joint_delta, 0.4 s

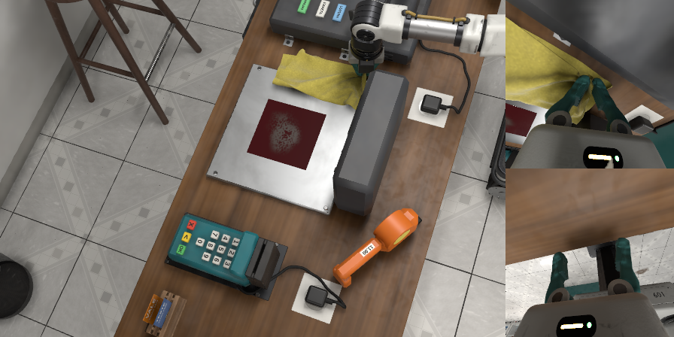R joints -41 21 -9 104 4 55 31, 400 46 53, 0 0 -100, 0 -100 0, 72. L joints 30 76 59 29 124 -87 -78, 623 343 26, 3 -1 -100, -95 -31 -2, 2. Torso joints 610. Camera 437 1037 1256, 26 -29 -92, -92 -36 -14

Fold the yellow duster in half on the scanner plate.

L523475506546504501517498
